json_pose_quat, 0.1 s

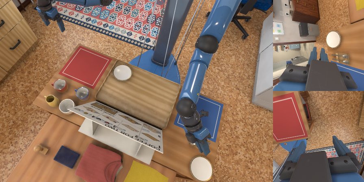R 421 -601 178, 0 0 -100, 0 -100 0, 94. L 739 377 197, 41 71 -58, -29 -50 -82, 15. Base. Camera 937 87 926, -41 -11 -91, -40 91 7
{"right": {"position": [0.421, -0.601, 0.178], "rotation": [0.000, 1.000, 0.000, 0.000], "gripper": 0.094}, "left": {"position": [0.739, 0.377, 0.197], "rotation": [0.443, -0.859, 0.229, -0.119], "gripper": 0.015}, "base": [0.000, 0.000, 0.000]}

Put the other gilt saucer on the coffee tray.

{"right": {"position": [0.420, -0.601, 0.178]}, "left": {"position": [0.743, 0.382, 0.198], "rotation": [0.444, -0.861, 0.222, -0.115]}}
